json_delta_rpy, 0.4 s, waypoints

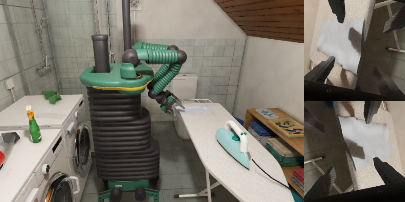R 398 -17 887, 76 15 -63, 64 1 77, 88. L 396 83 888, 76 -12 -64, -64 0 -77, 88. Base. Camera 117 -1337 1524, 5 92 -38, 100 -6 0

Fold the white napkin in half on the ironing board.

{"right": {"position": {"x": 0.2, "y": 0.8, "z": -1.5}, "rotation": {"roll": -0.1, "pitch": 0.1, "yaw": 0.0}}, "left": {"position": {"x": 1.3, "y": -0.1, "z": -0.8}, "rotation": {"roll": 0.0, "pitch": 0.1, "yaw": 0.0}}, "base": {"forward": 0.0, "left": 0.1, "turn_left": 0.0}}
